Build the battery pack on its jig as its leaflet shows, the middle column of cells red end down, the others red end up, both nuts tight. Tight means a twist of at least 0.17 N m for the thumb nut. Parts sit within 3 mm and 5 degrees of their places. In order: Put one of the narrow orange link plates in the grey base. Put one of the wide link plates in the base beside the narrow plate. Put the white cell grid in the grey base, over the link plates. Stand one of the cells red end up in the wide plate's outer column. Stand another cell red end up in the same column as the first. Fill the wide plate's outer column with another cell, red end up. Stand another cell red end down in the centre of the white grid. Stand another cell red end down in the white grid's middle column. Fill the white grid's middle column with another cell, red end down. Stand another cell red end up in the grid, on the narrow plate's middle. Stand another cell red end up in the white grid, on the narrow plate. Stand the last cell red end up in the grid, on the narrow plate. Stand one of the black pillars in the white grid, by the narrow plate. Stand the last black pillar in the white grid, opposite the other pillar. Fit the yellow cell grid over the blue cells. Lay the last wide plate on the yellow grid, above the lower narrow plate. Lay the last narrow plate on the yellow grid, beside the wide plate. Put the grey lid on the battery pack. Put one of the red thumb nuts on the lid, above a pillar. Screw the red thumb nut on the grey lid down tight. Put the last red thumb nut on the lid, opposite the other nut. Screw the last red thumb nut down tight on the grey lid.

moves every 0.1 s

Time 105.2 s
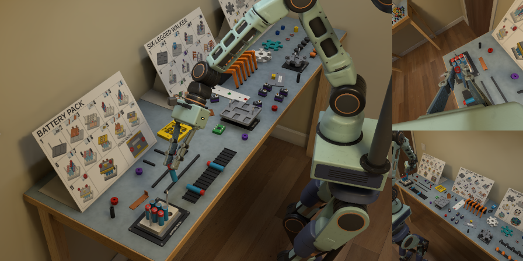C537 R479746525464572441423513562017e567635578

R487498478496490514500
R490506481496492512500
R493520488497495508500
R496532494499497504500
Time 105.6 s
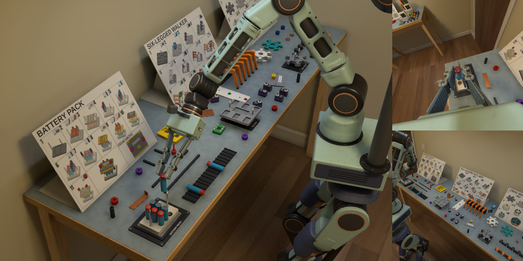C537 R475749517460562433415501552017e560642585

R498539497e475526514
R500539500500500501500e477526512
R500530501e483521510
R501519501
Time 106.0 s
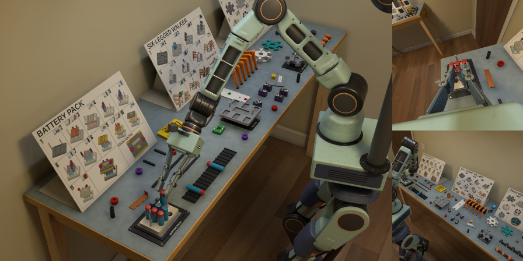C537 R474765516459561432414500551017e550653591

R501509500
hold
hold
hold
R500501500
